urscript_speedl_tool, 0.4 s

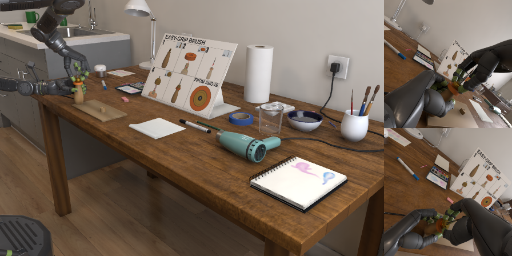R -461 358 1428, 0 100 -1, 86 0 51, 17, tips 12 31 124, 24 63 125, 6 63 125, -10 40 61, -21 39 55. L -461 403 1425, 80 12 -58, -60 13 -79, 18, tips 16 -33 123, 21 -64 124, 4 -67 124, -12 -68 121, -28 -66 109. Base. Camera 476, 0 37 93, 100 0 0

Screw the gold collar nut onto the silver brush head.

speedl(in_tool([0.006, -0.001, 0.000, -0.02, 0.00, 1.50]), a=5) # right
rq_move(255) # right
set_thumb([0.000, -0.002, 0.000]) # right
set_index([0.000, 0.000, 0.000]) # right
set_middle([0.001, 0.000, -0.001]) # right
set_ring([0.000, 0.001, -0.006]) # right
set_little([-0.002, 0.003, -0.006]) # right
speedl(in_tool([0.000, 0.000, -0.001, 0.00, 0.00, 0.00]), a=5) # left
rq_move(255) # left
set_thumb([0.000, 0.002, 0.002]) # left
set_index([-0.001, 0.005, 0.000]) # left
set_middle([0.000, 0.004, -0.002]) # left
set_ring([-0.003, 0.002, -0.001]) # left
set_little([0.002, 0.007, 0.000]) # left
set_base([0.000, 0.000, 0.000])
